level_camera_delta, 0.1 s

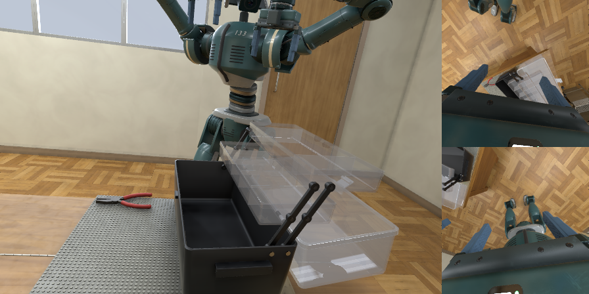R -79 -133 1052, 0 100 0, -77 0 63, 110. L 149 -40 863, -4 100 2, 82 5 -58, 110. Camera 401, 3 29 96, 99 -11 0

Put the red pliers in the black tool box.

R500500500 L501499486505485509500
